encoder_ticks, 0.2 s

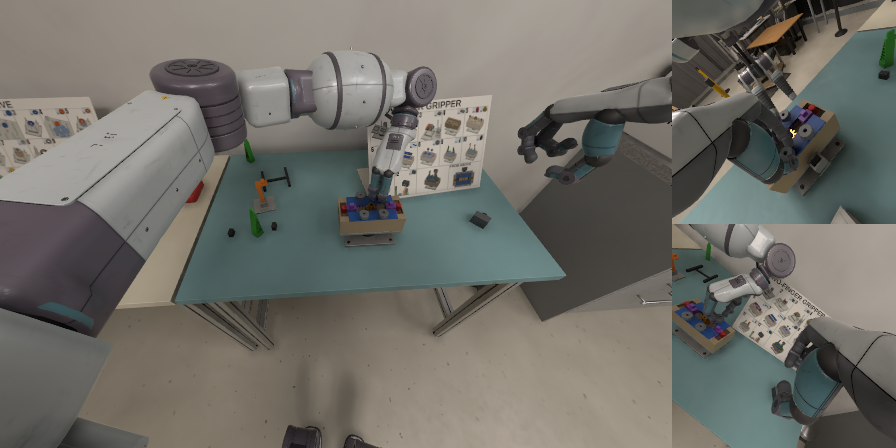R joints 124 77 -84 125 84 -67 25, 614 -298 300, 0 0 -100, 90 43 0, 13, tips 24 34 133, 26 82 135, 9 54 93. L joints 114 14 -96 72 121 -108 -127, 688 -21 131, -2 -1 -100, 99 -13 -2, 13, tips 30 -41 152, 35 -77 155, 8 -73 153. Torso joints 458. Base. Head 11 51. Camera 202 14 560, 62 12 -77, 18 -98 0
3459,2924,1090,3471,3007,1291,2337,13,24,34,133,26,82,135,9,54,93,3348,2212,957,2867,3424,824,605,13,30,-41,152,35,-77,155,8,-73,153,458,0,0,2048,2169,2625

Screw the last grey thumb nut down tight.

3458,2924,1089,3471,3007,1291,2337,14,24,34,133,25,82,135,9,54,93,3358,2209,938,2867,3433,829,595,0,31,-41,152,34,-78,155,8,-72,153,458,0,0,2048,2169,2625
